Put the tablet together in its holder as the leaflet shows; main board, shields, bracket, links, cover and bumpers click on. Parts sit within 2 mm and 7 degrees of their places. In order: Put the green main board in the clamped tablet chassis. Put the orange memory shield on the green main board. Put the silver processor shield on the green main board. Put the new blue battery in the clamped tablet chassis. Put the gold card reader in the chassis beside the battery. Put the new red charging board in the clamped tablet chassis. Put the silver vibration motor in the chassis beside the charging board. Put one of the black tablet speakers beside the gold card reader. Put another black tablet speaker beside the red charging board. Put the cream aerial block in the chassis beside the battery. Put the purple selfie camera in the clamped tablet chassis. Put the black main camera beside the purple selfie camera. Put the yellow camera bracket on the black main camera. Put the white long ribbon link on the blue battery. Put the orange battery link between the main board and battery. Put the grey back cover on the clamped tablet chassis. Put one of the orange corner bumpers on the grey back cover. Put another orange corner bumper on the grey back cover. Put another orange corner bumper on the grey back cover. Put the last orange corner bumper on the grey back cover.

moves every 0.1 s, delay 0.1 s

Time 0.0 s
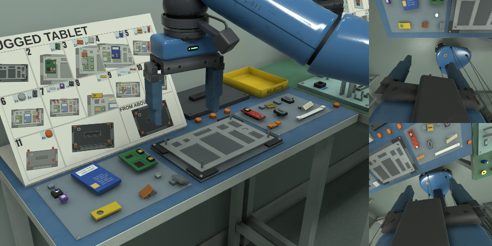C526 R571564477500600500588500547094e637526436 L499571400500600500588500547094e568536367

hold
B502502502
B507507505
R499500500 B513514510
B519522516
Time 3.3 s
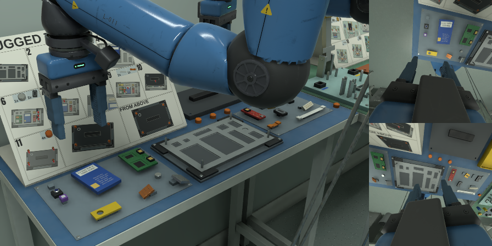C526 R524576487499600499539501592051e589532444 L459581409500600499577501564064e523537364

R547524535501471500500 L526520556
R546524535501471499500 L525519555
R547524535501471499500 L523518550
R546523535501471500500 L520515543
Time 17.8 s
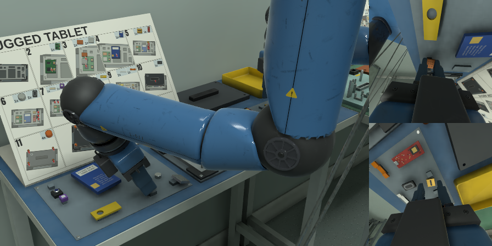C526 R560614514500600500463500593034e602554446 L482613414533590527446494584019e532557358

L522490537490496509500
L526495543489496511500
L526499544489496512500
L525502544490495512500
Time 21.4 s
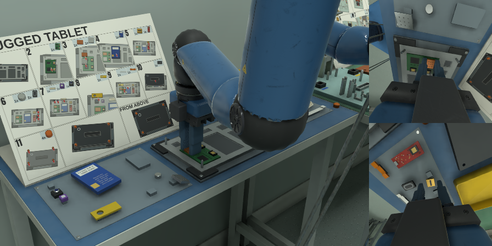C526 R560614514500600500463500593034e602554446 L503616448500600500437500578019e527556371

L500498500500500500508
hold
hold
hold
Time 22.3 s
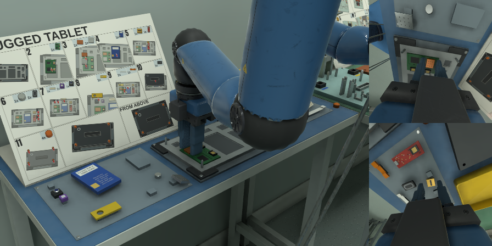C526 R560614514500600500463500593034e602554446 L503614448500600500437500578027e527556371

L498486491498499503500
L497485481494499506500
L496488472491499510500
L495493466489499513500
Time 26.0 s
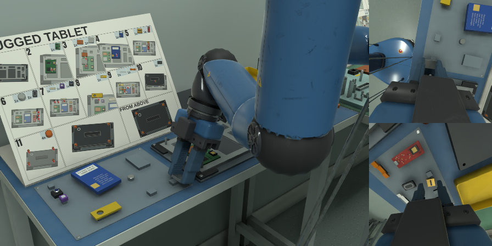C526 R560614514500600500463500593034e602554446 L497616422469592475435498576029e531557358

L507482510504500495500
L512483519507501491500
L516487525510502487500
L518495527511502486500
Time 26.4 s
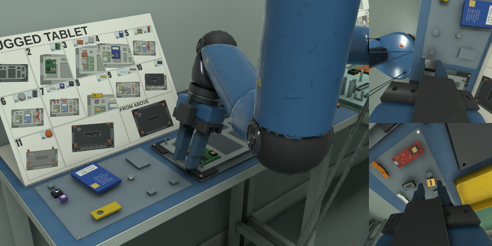C526 R560614514500600500463500593034e602554446 L501609428479596484435499576029e531557360

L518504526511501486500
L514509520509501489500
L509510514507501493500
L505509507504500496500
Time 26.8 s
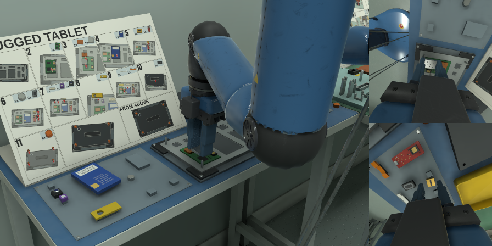C526 R560614514500600500463500593034e602554446 L508611439497600498437499578029e530557362

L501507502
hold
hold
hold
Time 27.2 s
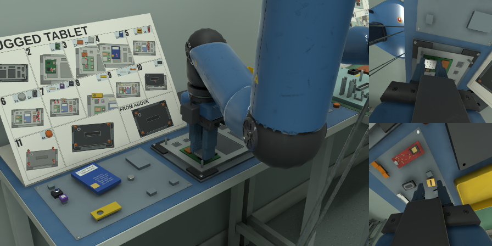C526 R560614514500600500463500593034e602554446 L509613440499600500437499577029e530557362

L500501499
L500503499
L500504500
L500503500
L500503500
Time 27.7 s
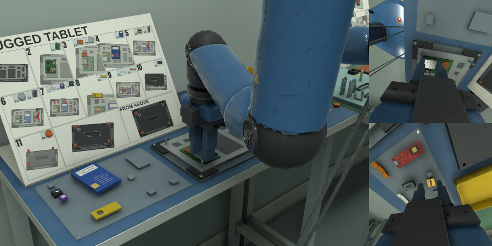C526 R560614514500600500463500593034e602554446 L509614440499600500437499577029e530557362

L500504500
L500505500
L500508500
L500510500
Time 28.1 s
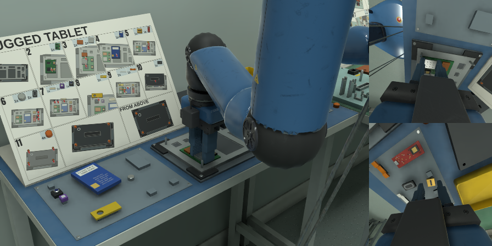C526 R560614514500600500463500593034e602554446 L509615440499600501437499577029e530557362

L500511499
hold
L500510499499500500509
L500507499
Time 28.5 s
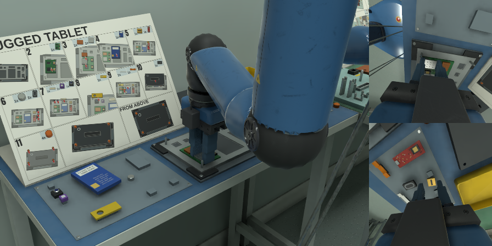C526 R560614514500600500463500593034e602554446 L509615440499600501437499577029e530557362

L500503499
L500502499
L500501500
L500500500
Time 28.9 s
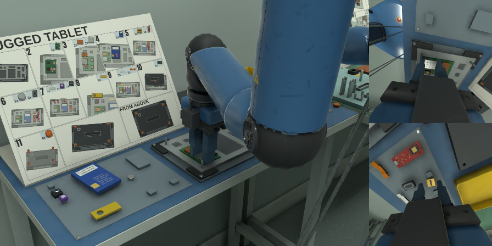C526 R560614514500600500463500593034e602555446 L509616440499600500437499577029e530557362

L500499500
hold
L500498500
hold
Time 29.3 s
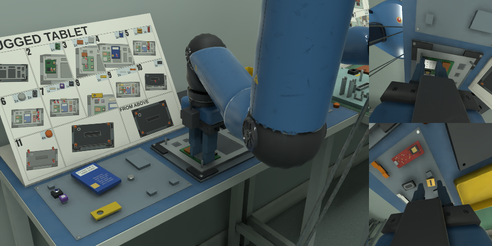C526 R560614514500600500463500593034e602554446 L509616440499600500437499577029e530557362

hold
L500499500500500500510
L500499500500500500507
hold
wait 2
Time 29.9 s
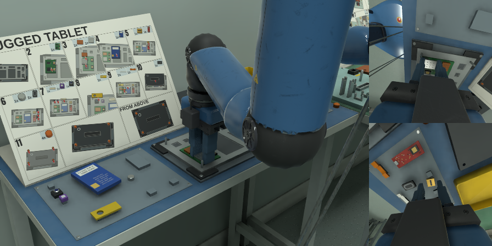C526 R560614514500600500463500593034e602554446 L509615440499600500437499577037e530557363

hold
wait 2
L500496499
L500491499500500500534
L500488500
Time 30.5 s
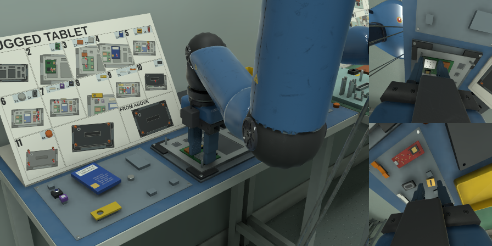C526 R560614514500600500463500593034e602554446 L509614440499600500437499577036e530557362

L498487499500502500500
L488492496500509500500
L476497492500518500500
L462499488500529500500
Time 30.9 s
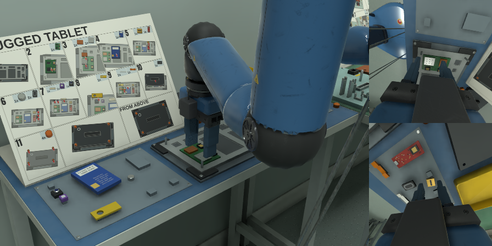C526 R560614514500600500463500593034e602554446 L505610438499600500445499583065e530557362

L451500484499537500500
L447500482499541500500
L446500482500542500500
L445500482500542500500
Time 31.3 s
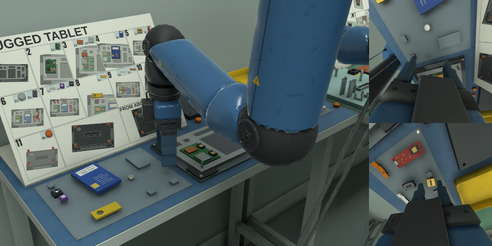C526 R560614514500600500463500593034e602554446 L484610432500600500498500600070e526557365

L444499482499543501500
L447499482499540501500
L457500486500532500500
L470501490500523500500
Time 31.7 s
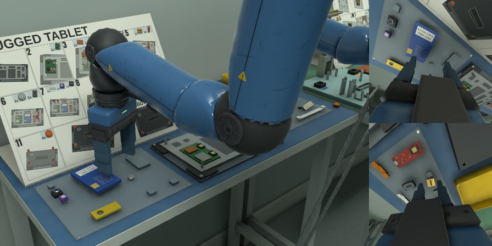C526 R560614514500600500463500593034e602554446 L460610424500600500556500583070e518556370

L485503495500512501500
L496504499
L500504500
L501503500
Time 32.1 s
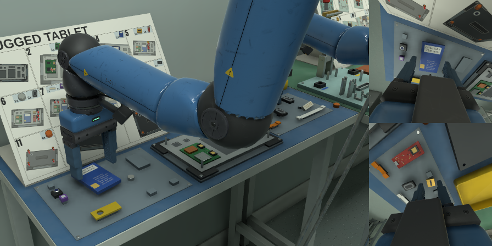C526 R560614514500600500463500593034e602554446 L454611422500600500568500573070e516555371

L500502500
hold
hold
hold
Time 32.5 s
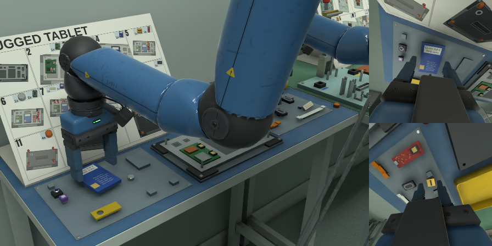C526 R560614514500600500463500593034e602554446 L454612422500600500568500573070e516555371

L501502500
L500505500
L500507500
L500507500
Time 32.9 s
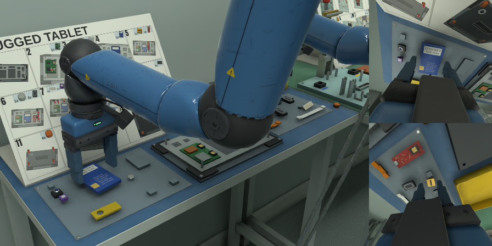C526 R560614514500600500463500593034e602554446 L454614422500600500568500573070e516555371

L500506500
L500504500
L500503500
L500502500
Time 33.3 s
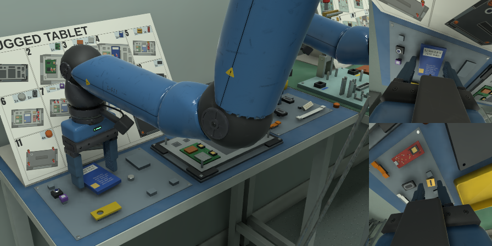C526 R560614514500600500463500593034e602554446 L454616422500600500568500573070e516555371

hold
L500500500
L500500500500500500460
L500500500500500500460
L500500500500500500460
hold
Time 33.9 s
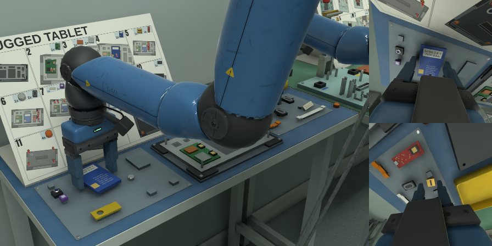C526 R560614514500600500463500593034e602554446 L454617422500600500568500573070e516555371

L501499500500500500460
L500499500500500500490
L500499500500500500490
L500499500500500500490
hold
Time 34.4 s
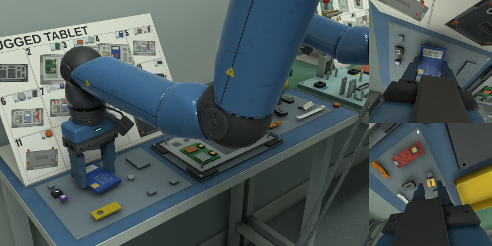C526 R560614514500600500463500593034e602554446 L454617422500600500568500573057e516555371

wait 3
L500495499
L501489500
L507485503500501500500
L515483508
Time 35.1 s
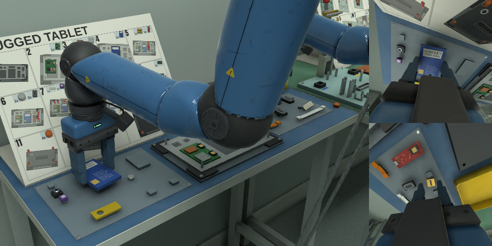C526 R560614514500600500463500593034e602554446 L456613423500600500569500573057e516555371

L529487517500502500500
L544492524500503500500
L553497528500503500500
L556499531500503500500
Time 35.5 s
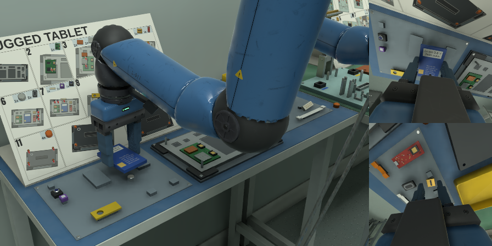C526 R560614514500600500463500593034e602554446 L473609432499600500571501570057e522556369

L557500532500503499500
L558500532501503499500
L558500532501503499500
L557500531500504499500
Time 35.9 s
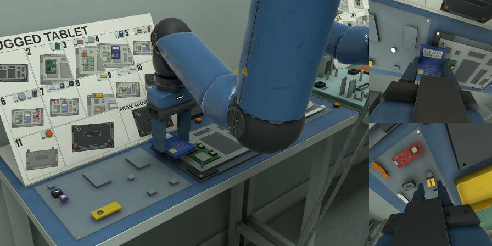C526 R560614514500600500463500593034e602554446 L499609446499600500574501567057e526556371

L553501530500503499500
L547503526501502499500
L533506518501502499500
L519508511
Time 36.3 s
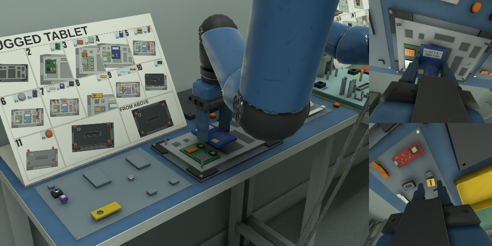C526 R560614514500600500463500593034e602554446 L519611457500600500577500563057e529555377

L508508505
L502506501
L500503500
hold
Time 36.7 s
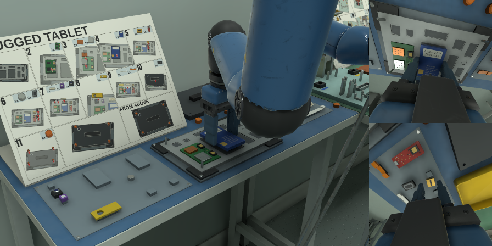C526 R560614514500600500463500593034e602554446 L521614458500600500577500563057e529555378

hold
L500501500
L500503500
L500503500
L500503500
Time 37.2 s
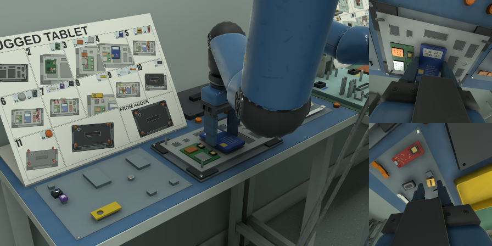C526 R560614514500600500463500593034e602554446 L521615458500600500577500563057e529555378

L500502500
L500502500
L500502500
L500501500
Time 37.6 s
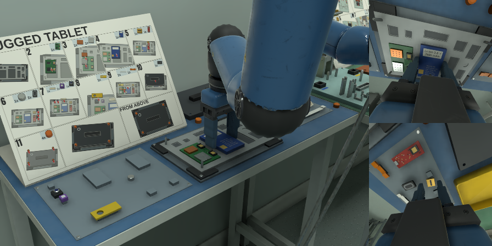C526 R560614514500600500463500593034e602554446 L521616458500600500577500563057e529555378

L500500500
hold
hold
L500500500500500500510
L500500500500500500509
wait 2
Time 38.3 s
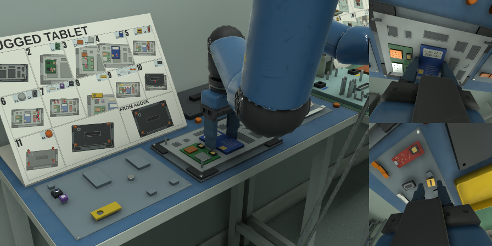C526 R560614514500600500463500593034e602554446 L521616458500600500577500563066e529555378

hold
hold
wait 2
R500502500 L500496499
R499505500 L499492499500500500460
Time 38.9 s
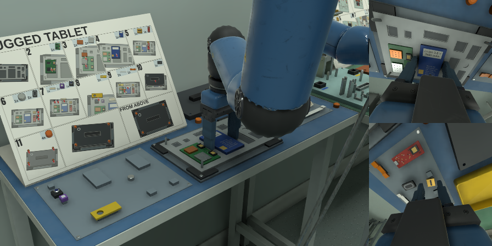C526 R560614514500600500463500593034e602554446 L521616458500600500577500563066e529555378

R499507500 L493488495
R499507500 L485486489
R500506500 L471489480
R500504500 L459494471
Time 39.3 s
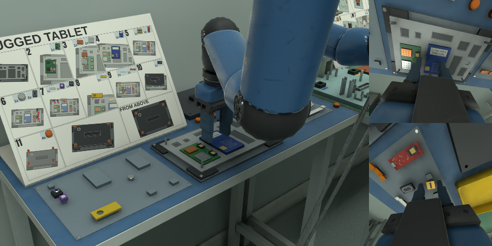C526 R560618514500600500463500593034e602554447 L513610453500600501577500563030e528556374

R499503500 L453498467
R500502499500500500466 L451500465
R500501499 L451500465
L451500466
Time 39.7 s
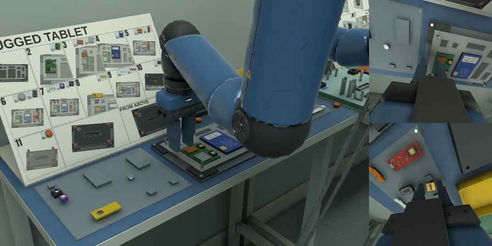C526 R560619514500600500463500593034e602554447 L492610438501600501577499563026e527557367

L453502467
L457504471
L469507479
L481508487
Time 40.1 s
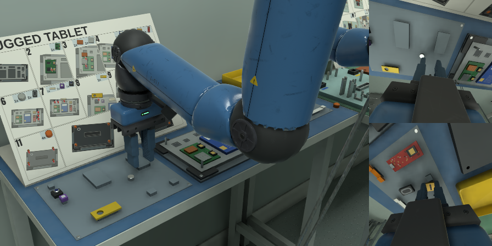C526 R560619514500600500463500593021e602554447 L474612426501600501577499563026e525557365

L491507494
L497505499
hold
hold
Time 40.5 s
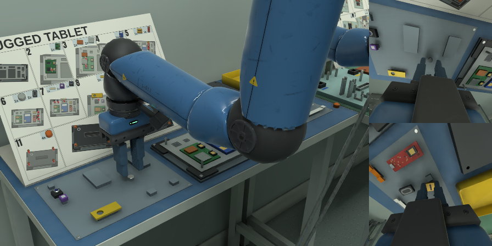C526 R560619514500600500463500593021e602554447 L472614425500600500577500563026e525557365

hold
R500495500
R500490500
R501485500
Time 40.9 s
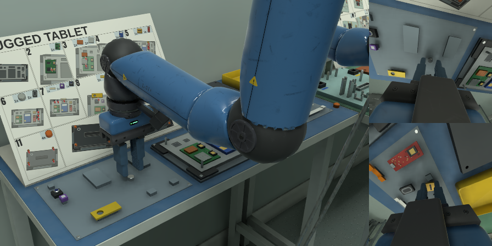C526 R560616514500600500463500593021e602554447 L472614425500600500577500563026e525557365

R499482499
R493484493500498500500
R485487484500496500500
R473493472500494500500
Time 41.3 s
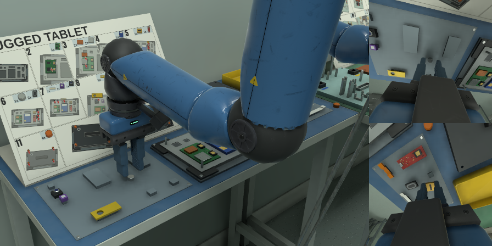C526 R556610511500600500460500592021e602555445 L472614425500600500577500563026e525557365

R462498462500491500500
R458499457500490500500
R457500456499489501500
R457500455499489501500
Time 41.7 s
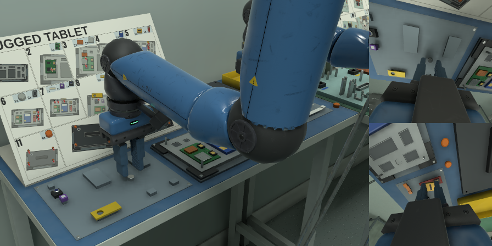C526 R538609493500600500447500585021e599555440 L472614425500600500577500563026e525557365

R459500458499490500500
R468502467499492500500
R478504477500495501500
R488507488500498501500
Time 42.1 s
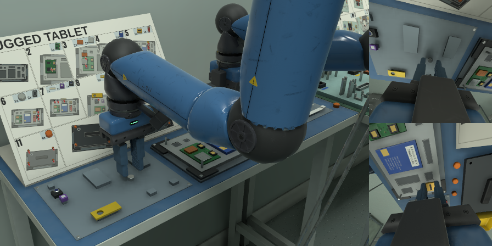C526 R524610478500600500437500578021e594554439 L472614425500600500577500563026e525557365

R496508497
R500507500
R500506500
hold
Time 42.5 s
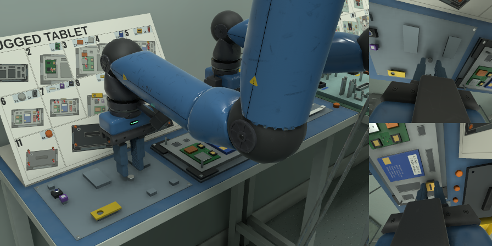C526 R523613477500600500437500578021e593554439 L472614425500600500577500563026e525557365

R500500500
hold
hold
R500502501
R500503501
